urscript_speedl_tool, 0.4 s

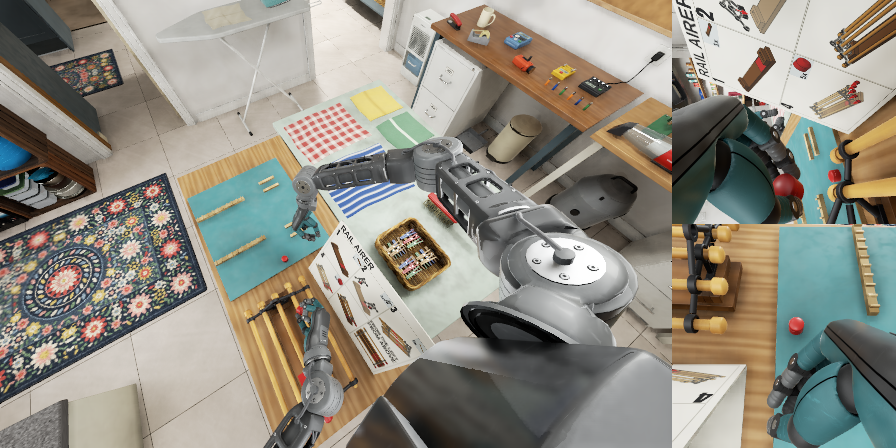R -76 750 301, 50 81 -29, -86 45 -24, 5, tips 15 37 124, 23 56 125, 6 57 125, -10 40 66. L -99 706 43, -68 59 44, -52 4 -86, 13, tips 14 -32 124, 24 -60 126, 5 -61 125, -10 -42 56. Base. Camera 1734, 0 91 42, 100 0 0

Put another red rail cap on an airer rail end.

speedl(in_tool([0.041, 0.080, -0.015, 0.00, 0.00, 0.00]), a=5) # right
rq_move(241) # right
set_thumb([0.000, 0.000, 0.000]) # right
set_index([0.000, 0.000, 0.000]) # right
set_middle([0.000, 0.000, 0.000]) # right
set_ring([0.000, 0.000, 0.000]) # right
speedl(in_tool([0.140, 0.126, -0.192, 0.31, -0.66, 0.55]), a=5) # left
rq_move(255) # left
set_thumb([0.000, 0.000, 0.000]) # left
set_index([0.000, 0.000, 0.000]) # left
set_middle([0.000, 0.000, 0.000]) # left
set_ring([0.000, 0.000, 0.000]) # left
set_base([0.000, 0.000, 0.000])
